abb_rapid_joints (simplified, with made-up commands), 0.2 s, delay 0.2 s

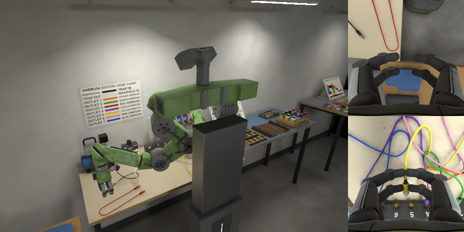R joints 12 0 32 79 121 147 19, 485 -283 96, -1 0 -100, 1 100 0, 0, tips 19 -7 131, 18 6 132, -18 12 129, -18 -12 130. L joints 72 -47 93 67 61 -149 -6, 183 500 193, 0 0 -100, -100 -7 0, 26, tips 18 21 131, 18 -21 131, -18 -21 130, -18 21 131. Torso joints 835. Base. Camera -752 576 982, 81 -43 -39, -48 -88 -3
T_ROB_R: MoveAbsJ [12.0,-0.4,32.5,79.4,121.1,146.5,19.4], v10, fine, tool0;
T_ROB_R: g_MoveTo 0.0;
T_ROB_R: Set_thumb [19.0,-7.5,130.7];
T_ROB_R: Set_index [18.4,5.8,131.6];
T_ROB_R: Set_middle [-18.4,11.6,129.1];
T_ROB_R: Set_ring [-18.4,-12.4,130.1];
T_ROB_L: MoveAbsJ [71.5,-46.9,93.1,67.2,61.2,-149.2,-6.2], v10, fine, tool0;
T_ROB_L: g_MoveTo 25.6;
T_ROB_L: Set_thumb [18.3,20.9,130.5];
T_ROB_L: Set_index [18.4,-20.7,130.5];
T_ROB_L: Set_middle [-18.4,-20.7,130.4];
T_ROB_L: Set_ring [-18.4,20.8,130.5];
Set_torso [835.5];
Set_base [0.0,0.0,0.0];

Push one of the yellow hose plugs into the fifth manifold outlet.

T_ROB_R: MoveAbsJ [9.4,14.1,19.6,70.5,132.1,131.4,32.6], v300, fine, tool0;
T_ROB_R: Set_thumb [18.8,10.5,116.7];
T_ROB_R: Set_index [18.4,-22.3,108.3];
T_ROB_R: Set_middle [-18.4,-13.3,112.0];
T_ROB_R: Set_ring [-18.4,13.5,111.4];
T_ROB_L: g_MoveTo 25.7;
T_ROB_L: Set_thumb [18.3,21.7,131.0];
T_ROB_L: Set_index [18.4,-21.4,131.2];
T_ROB_L: Set_middle [-18.4,-21.0,130.2];
T_ROB_L: Set_ring [-18.4,21.0,130.4];
Set_base [0.0,-0.1,0.0];
